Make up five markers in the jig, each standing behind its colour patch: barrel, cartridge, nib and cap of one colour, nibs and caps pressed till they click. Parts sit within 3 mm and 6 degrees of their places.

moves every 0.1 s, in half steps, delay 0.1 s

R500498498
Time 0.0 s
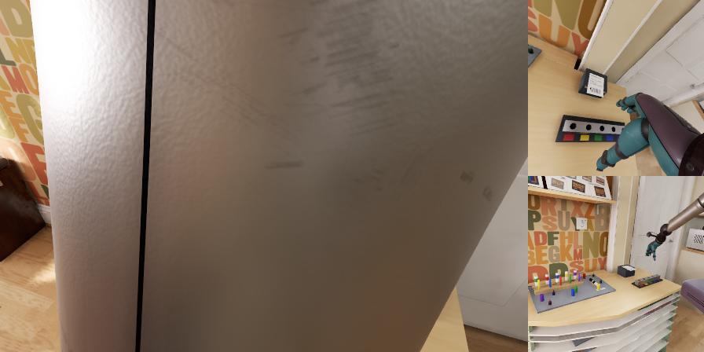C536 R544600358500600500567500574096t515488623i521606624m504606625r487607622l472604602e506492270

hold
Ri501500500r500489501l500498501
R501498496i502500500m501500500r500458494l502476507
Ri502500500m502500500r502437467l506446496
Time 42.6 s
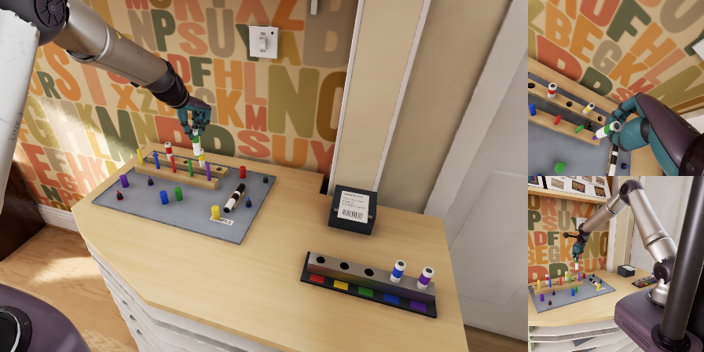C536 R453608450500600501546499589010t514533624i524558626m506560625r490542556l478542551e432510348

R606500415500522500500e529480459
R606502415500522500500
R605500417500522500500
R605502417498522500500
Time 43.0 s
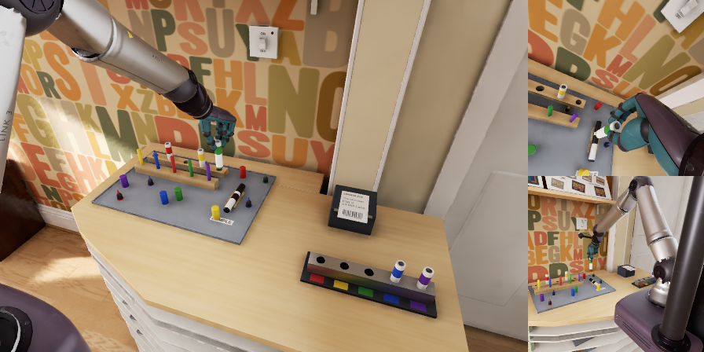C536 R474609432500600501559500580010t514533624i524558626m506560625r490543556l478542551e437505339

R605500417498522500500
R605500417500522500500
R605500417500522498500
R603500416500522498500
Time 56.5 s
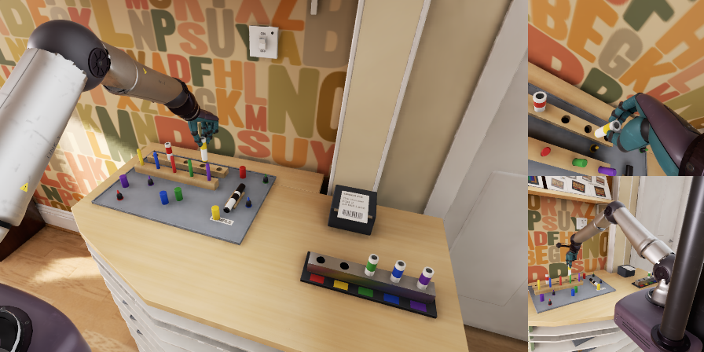C536 R456624466501600501546499589011t516533624i523560625m506558625r490540561l479540555e432527363

R593496403498522500500
R593498403500522500500t500515496r500501497l500501498
R593498403500522500500
R591498401500524500500e523468463
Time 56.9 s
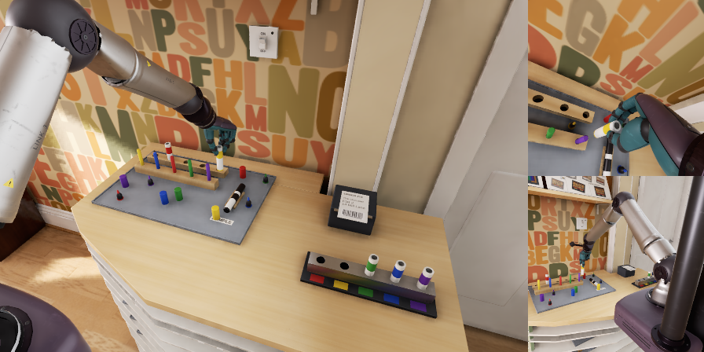C536 R470624451500600501556499583011t516532624i523560625m506558626r490540558l479540553e434521357

R591498401500522500500i499493498r500501499l500501499e523472465
R591498401500522500500e525476465
R591496403500522500500
R591498403498522500500t501516495r499502499
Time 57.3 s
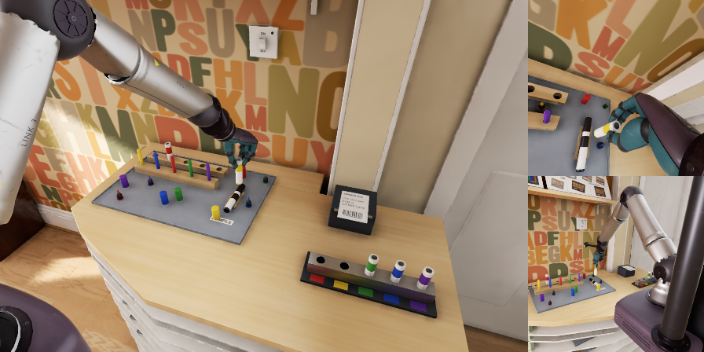C536 R488623431500600501569499573011t516533624i524560625m506558626r490541556l478542551e439514349

R591498403498522500500
R593498403498522500500
R591498403500522500500t501517494i499492497m499491496
R591498403500524500500
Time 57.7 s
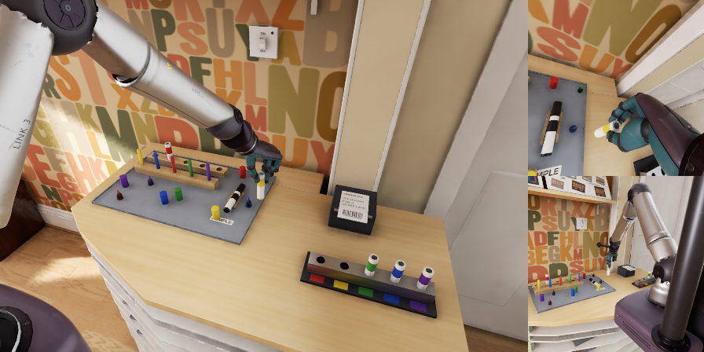C536 R504623414500600500578500563011t516533624i524560625m506558626r490543556l478542551e444511343

R591498403500524500500i498492497
R591498403500522498500
R591498403500522498500
R591498403500522500500
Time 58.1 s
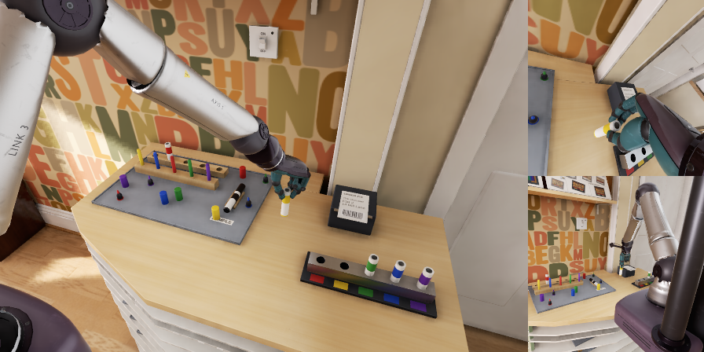C536 R521623397501600500586499551010t516533624i523560625m505558626r490543556l478542551e450511337

R591498403500522500500
R591498401500522500500
R589498405500522498500
R580502413500520500500
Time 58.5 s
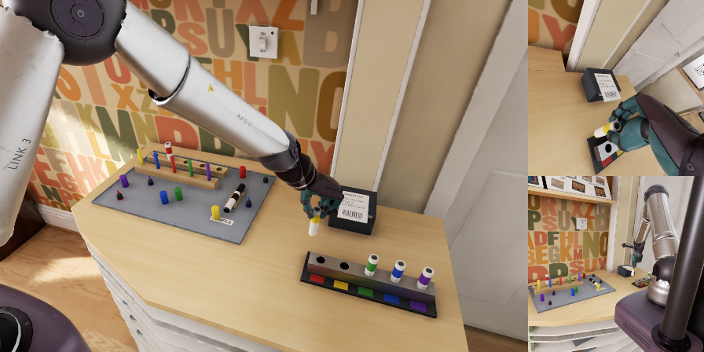C536 R537623379501600500592499538010t516533624i523560625m505558626r490543556l478542551e459512330

R566506426500518500500
R549514446500512500500
R531518464500508498500
R516518482t500517495i499491497
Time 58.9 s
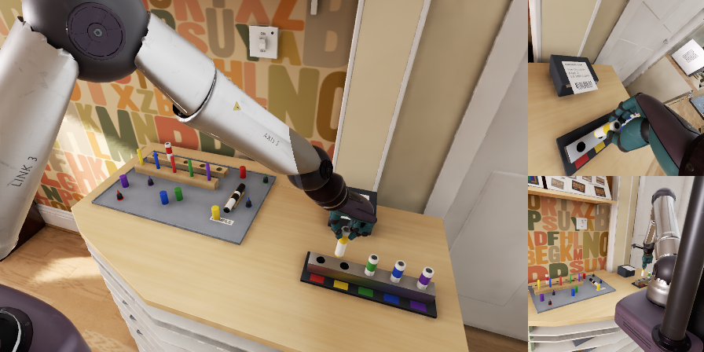C536 R548624367500600500596500530010t516533624i523560625m505558626r490543556l478542551e464514326

R505514491
R500508498
R498502498
hold
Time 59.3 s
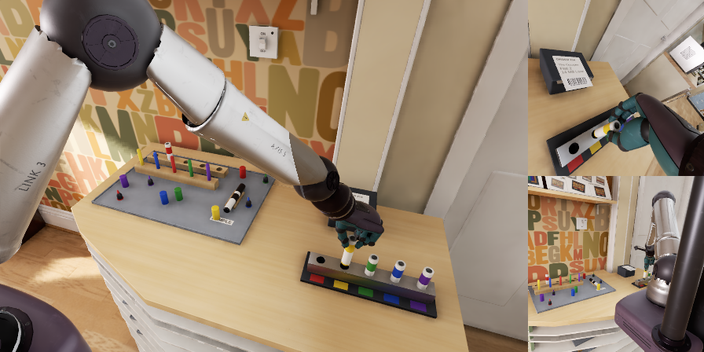C536 R550627365501600501596499528010t515533625i524560625m505558626r490543556l478542551e465515327

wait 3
R496498499
hold
R496498499
hold
